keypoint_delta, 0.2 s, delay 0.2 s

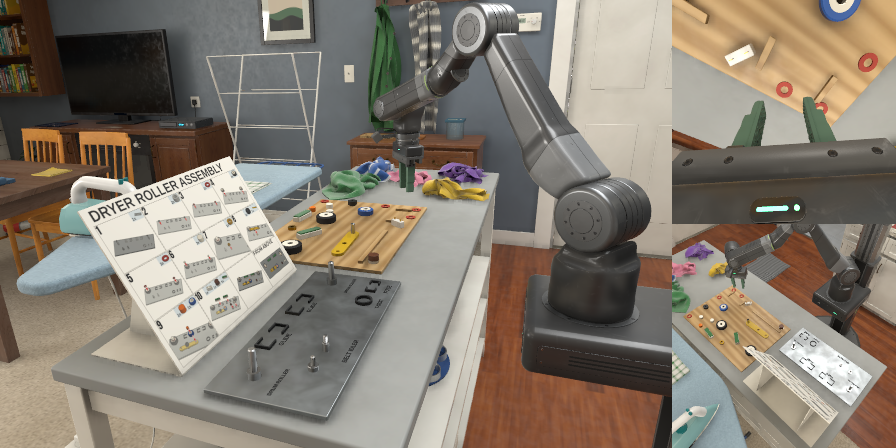R 188 376 1396, 0 100 -1, -24 1 97, 41. Base. Camera 484, -1 33 94, 100 4 0

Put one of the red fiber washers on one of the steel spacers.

R536531571507501503495500499 B500500500
